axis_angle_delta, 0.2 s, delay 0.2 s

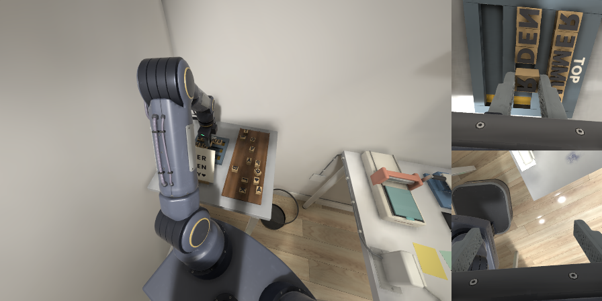R 296 -419 1235, 0 0 -100, 0 -100 0, 110. L 417 430 865, 0 0 -100, 93 37 0, 27. Base. Head 36 52. Camera 32 45 1483, 50 36 -79, 59 -81 0

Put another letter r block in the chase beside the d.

right position: 0.0 0.0 0.0
left position: -0.1 0.0 -1.6; rotation: -0.02 0.44 0.90 0.4; gripper: 2.2
base: 0.0 0.0 0.0
head: -0.1 0.0
